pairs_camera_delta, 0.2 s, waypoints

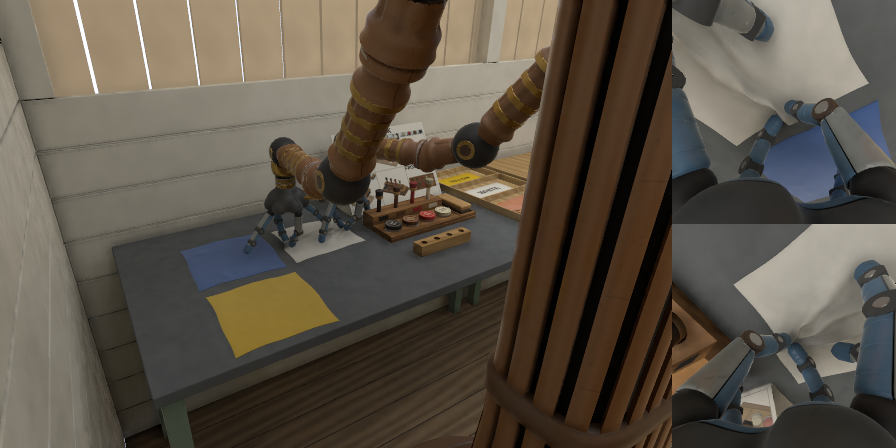R 36 9 1452, 1 91 42, -72 -29 63, 1, tips 0 1 174, 115 0 177, 0 21 174, -116 0 177. L -146 50 1365, 1 90 43, 64 32 -70, 12, tips 0 14 180, 146 0 157, 0 -17 180, -146 0 158. Base. Camera 640, -1 -91 -42

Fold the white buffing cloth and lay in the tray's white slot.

R: position x=-1 y=+0 z=+1 grip=+1 thumb thumb_x=+0 thumb_y=+1 thumb_z=+0 index index_x=+0 index_y=+0 index_z=+0 middle middle_x=+0 middle_y=-2 middle_z=-1 ring ring_x=-1 ring_y=+0 ring_z=-1 | L: position x=+0 y=+5 z=+2 rotation rx=-0.1 ry=+0.1 rz=+0.2 grip=-9 thumb thumb_x=+0 thumb_y=-5 thumb_z=-3 index index_x=-2 index_y=+0 index_z=+2 middle middle_x=+0 middle_y=+7 middle_z=-4 ring ring_x=+1 ring_y=+0 ring_z=+1 | base forward=+0 left=+0 turn_left=+0.0
